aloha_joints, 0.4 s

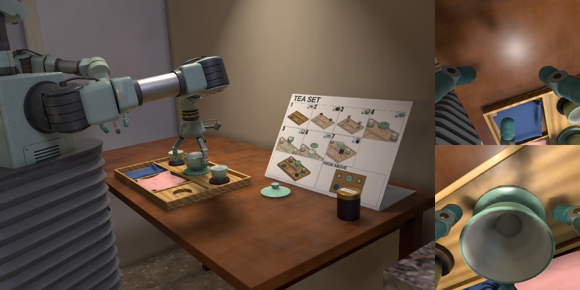R joints 99 35 -110 93 -110 86 26, 547 -192 59, 5 1 -100, -99 -10 -5, 105, tips 0 -60 146, 52 30 147, -53 30 146. L joints 111 37 -110 100 -106 86 25, 545 179 158, 16 -7 -98, 97 -15 17, 75, tips 0 45 146, 39 -23 146, -39 -23 146. Torso joints 306. Base. Camera -536 -987 442, 82 52 -24, 52 -85 -7
[1.937, 0.648, -1.920, 1.737, -1.846, 1.499, 0.445, 0.53, 0.000, 0.045, 0.146, 0.039, -0.023, 0.146, -0.039, -0.023, 0.146, 1.724, 0.604, -1.925, 1.616, -1.924, 1.496, 0.446, 0.74, 0.000, -0.060, 0.146, 0.052, 0.030, 0.147, -0.053, 0.030, 0.146, 0.306, 0.000, 0.000, 0.000]

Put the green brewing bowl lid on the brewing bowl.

[1.937, 0.648, -1.920, 1.738, -1.846, 1.499, 0.445, 0.53, 0.000, 0.046, 0.146, 0.040, -0.023, 0.146, -0.040, -0.022, 0.146, 1.773, 0.608, -1.917, 1.622, -1.900, 1.539, 0.421, 0.74, 0.000, -0.061, 0.146, 0.053, 0.030, 0.147, -0.053, 0.030, 0.146, 0.306, 0.000, 0.000, 0.000]
